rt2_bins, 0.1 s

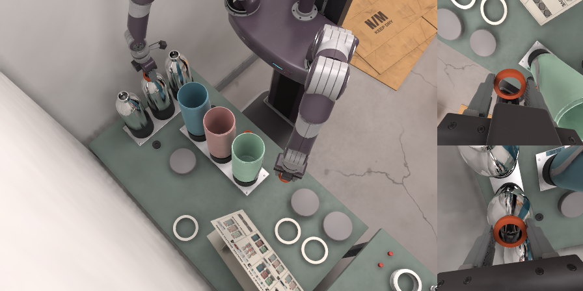R 441 -334 323, 0 0 -100, 9 100 0, 50. L 381 336 355, 0 0 -100, 41 -91 0, 50. Base. Camera 755 446 1574, -22 -27 -94, -71 70 -4

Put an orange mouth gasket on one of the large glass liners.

0 128 128 129 127 128 128 65 128 128 128 128 128 128 147 128 128 128
